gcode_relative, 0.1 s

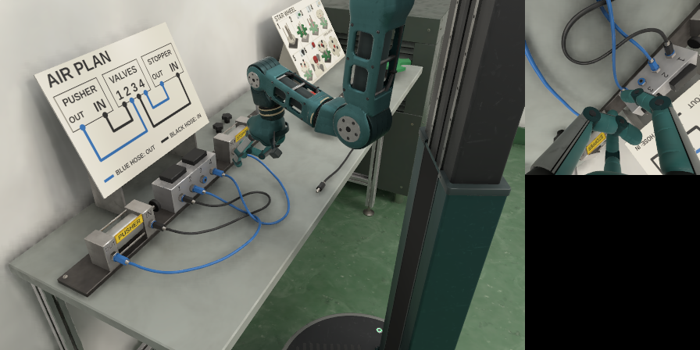R 333 -185 919, 50 -11 -86, 84 -18 51, 34, tips 0 29 106, 20 12 152, -20 12 152. Base. Camera 210 793 1534, 7 -83 -56, -100 -6 -3

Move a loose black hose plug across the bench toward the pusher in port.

G91 G1 X-13.4 Y-1.6 Z-0.3 A0.0 B-0.2 C5.7 S33.9
